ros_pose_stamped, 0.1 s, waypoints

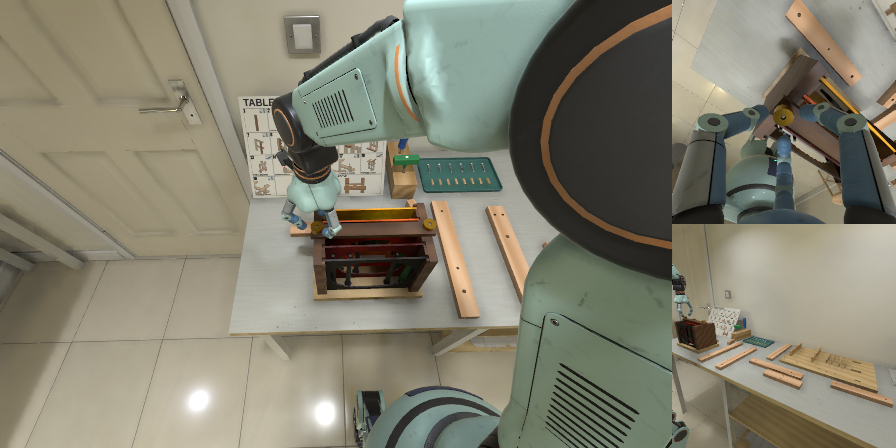R 366 268 246, 0 1 -100, 25 -97 -1, 41, tips 0 -29 146, 25 14 146, -25 15 146. Base. Camera 40 213 742, 54 3 -84, 5 -100 0
pose: {position: {x: 0.3657, y: 0.2677, z: 0.2462}, orientation: {x: -0.992, y: -0.126, z: -0.001, w: 0.005}}
gripper: {position: 0.0415}
thumb: {thumb_x: 0.0000, thumb_y: -0.0287, thumb_z: 0.1461}
index: {index_x: 0.0250, index_y: 0.0141, index_z: 0.1462}
middle: {middle_x: -0.0248, middle_y: 0.0147, middle_z: 0.1460}
base: {forward: 0.0000, left: 0.0000, turn_left: 0.000}

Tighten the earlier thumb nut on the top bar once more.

pose: {position: {x: 0.3668, y: 0.2558, z: 0.2655}, orientation: {x: -0.993, y: -0.118, z: -0.001, w: 0.005}}
gripper: {position: 0.0426}
thumb: {thumb_x: 0.0000, thumb_y: -0.0293, thumb_z: 0.1462}
index: {index_x: 0.0251, index_y: 0.0140, index_z: 0.1462}
middle: {middle_x: -0.0248, middle_y: 0.0147, middle_z: 0.1470}
base: {forward: 0.0000, left: -0.0006, turn_left: 0.000}
